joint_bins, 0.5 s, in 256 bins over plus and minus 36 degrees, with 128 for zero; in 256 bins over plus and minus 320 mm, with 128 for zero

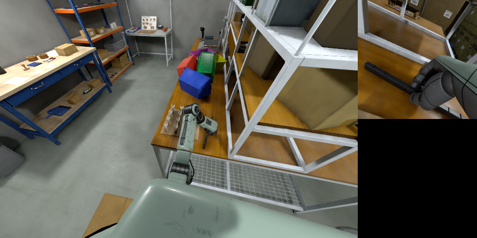R joints 87 34 79 -40 -102 89, -27 -644 21, -2 -21 -98, -100 7 0, 7, tips 20 43 148, 31 69 150, 8 68 150, -13 49 75. Torso joints 634. Base. Head -75 48. Camera 30 -76 728, 19 -65 -74, -96 -26 -1

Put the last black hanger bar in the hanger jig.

123 140 159 123 101 90 0 128 128 128 128 128 128 128 128 128 128 129 126 128 128 128 128 128 128
